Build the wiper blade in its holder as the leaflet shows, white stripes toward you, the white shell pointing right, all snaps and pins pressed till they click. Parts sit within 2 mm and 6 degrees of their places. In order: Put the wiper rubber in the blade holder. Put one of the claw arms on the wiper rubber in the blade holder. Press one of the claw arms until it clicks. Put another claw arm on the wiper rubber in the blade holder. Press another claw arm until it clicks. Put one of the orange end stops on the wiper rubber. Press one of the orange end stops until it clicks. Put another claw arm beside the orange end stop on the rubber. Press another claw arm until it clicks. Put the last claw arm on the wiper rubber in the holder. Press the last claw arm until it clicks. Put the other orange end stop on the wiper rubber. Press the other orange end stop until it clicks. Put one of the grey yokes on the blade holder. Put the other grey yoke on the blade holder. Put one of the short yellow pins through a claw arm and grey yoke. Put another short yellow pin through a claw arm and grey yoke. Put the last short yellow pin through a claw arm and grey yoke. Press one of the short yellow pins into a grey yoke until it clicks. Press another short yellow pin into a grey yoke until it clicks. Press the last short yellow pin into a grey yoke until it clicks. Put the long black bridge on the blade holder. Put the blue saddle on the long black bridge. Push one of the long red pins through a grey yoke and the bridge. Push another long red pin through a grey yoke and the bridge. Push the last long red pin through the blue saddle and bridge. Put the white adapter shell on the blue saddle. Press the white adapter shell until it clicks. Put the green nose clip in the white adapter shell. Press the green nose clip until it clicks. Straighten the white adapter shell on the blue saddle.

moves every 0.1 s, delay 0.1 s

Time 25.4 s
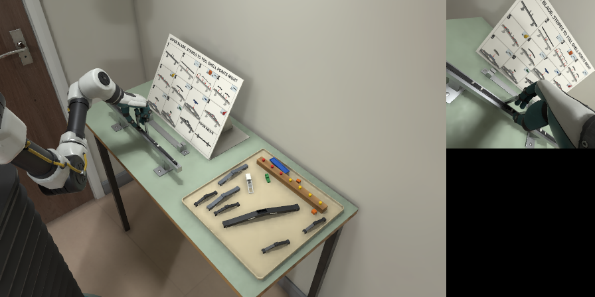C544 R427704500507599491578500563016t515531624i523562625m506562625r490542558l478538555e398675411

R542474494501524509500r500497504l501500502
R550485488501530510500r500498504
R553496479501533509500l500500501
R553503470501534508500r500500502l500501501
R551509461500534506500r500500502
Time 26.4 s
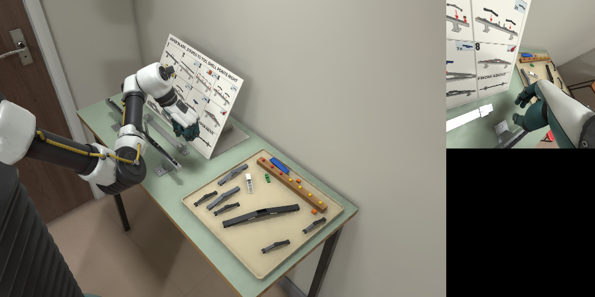C544 R470701474483599502595517474017t515530624i523563625m506563625r490540566l478539559e439663401

R527515439497528495500
R522514440496526494500
R517514445496524493500
R513513451496521493500
R508510464496517494500
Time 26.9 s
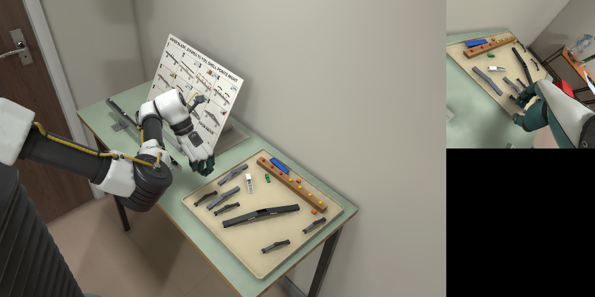C544 R483709446493600503575508434017t515530624i523563625m506563625r490540566l478539559e457649381

R504506477497512496500
R501502489498507497500
hold
hold
hold
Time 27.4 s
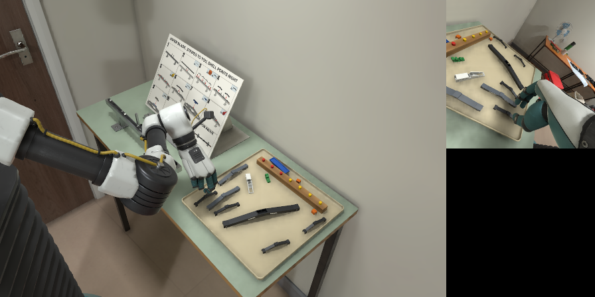C544 R486713435500600500562500421017t515530624i523563625m506563625r490540566l478539559e460646376

hold
hold
R499499501
hold
hold
hold
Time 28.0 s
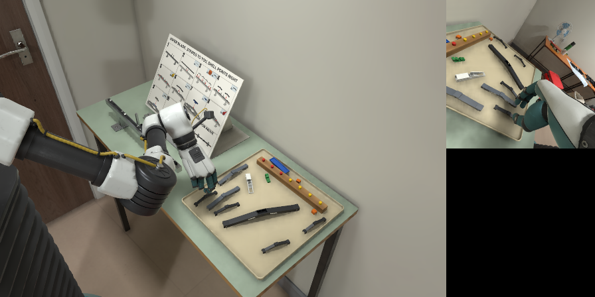C544 R486713435500600500562500421017t515530624i523563625m506563625r490540566l478539559e459647377

hold
Rt500496501i500506502m500497498
Rt500483503i499520503m499485486
Rt500468501i496533500m499482468
Rt500465498i496534497m500487459
Rt500474496i494522496m501496471
Ri495510497m501499486
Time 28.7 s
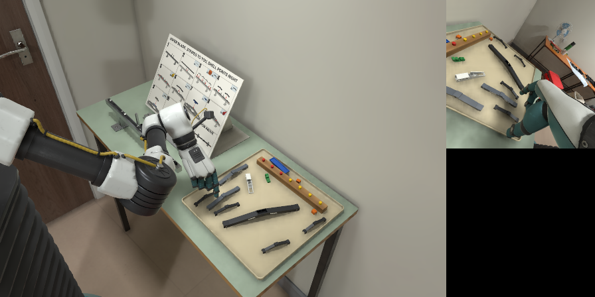C544 R486713435500600500562500421061t515496625i520600626m506543586r490540566l478539559e459647377

Rm500499494
Rm500500495
Rt500505501i499495501
R499501500t501516501i500488501
R499504500t500516501i500488501
